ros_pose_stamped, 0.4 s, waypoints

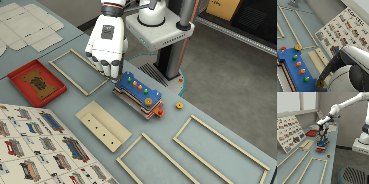R 484 390 112, 0 0 -100, 68 73 0, 8, tips 22 46 176, 22 88 178, 10 64 89, -14 60 80, -31 59 72. Base. Camera 632 753 561, -32 -48 -82, -85 53 2
pose: {position: {x: 0.4840, y: 0.3899, z: 0.1120}, orientation: {x: -0.368, y: -0.930, z: 0.002, w: 0.001}}
gripper: {position: 0.0081}
thumb: {thumb_x: 0.0219, thumb_y: 0.0462, thumb_z: 0.1756}
index: {index_x: 0.0224, index_y: 0.0876, index_z: 0.1776}
middle: {middle_x: 0.0096, middle_y: 0.0636, middle_z: 0.0891}
ring: {ring_x: -0.0145, ring_y: 0.0600, ring_z: 0.0799}
little: {little_x: -0.0310, little_y: 0.0595, little_z: 0.0723}
base: {forward: 0.0000, left: 0.0000, turn_left: 0.000}

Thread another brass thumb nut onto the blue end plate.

pose: {position: {x: 0.4837, y: 0.3905, z: 0.1032}, orientation: {x: -0.367, y: -0.930, z: 0.002, w: 0.000}}
gripper: {position: 0.0000}
thumb: {thumb_x: 0.0225, thumb_y: 0.0564, thumb_z: 0.1727}
index: {index_x: 0.0239, index_y: 0.0765, index_z: 0.1744}
middle: {middle_x: 0.0095, middle_y: 0.0628, middle_z: 0.0896}
ring: {ring_x: -0.0147, ring_y: 0.0598, ring_z: 0.0802}
little: {little_x: -0.0303, little_y: 0.0591, little_z: 0.0732}
base: {forward: -0.0002, left: 0.0000, turn_left: 0.000}
